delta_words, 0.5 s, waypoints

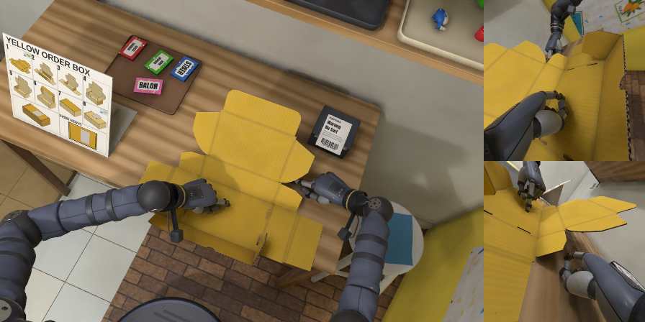R 283 1026 350, -21 96 19, -71 -29 64, 0, tips 33 78 94, 30 115 119, 6 40 64, -10 38 58, -22 38 55. L -27 1005 293, 5 100 2, -93 6 -37, 0, tips 32 -78 95, 29 -110 121, 5 -41 64, -10 -37 58, -22 -37 55. Base. Camera 1812, 7 91 40, 100 -8 0

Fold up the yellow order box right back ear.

R right 1 down 5 tipnear 1 tipright 1t500501500i495486505m500500500r500500500l500500500 L left 1 down 14 away 4 tipaway 0t501500500i500500500m500500500r500500500l500500500 B500500500
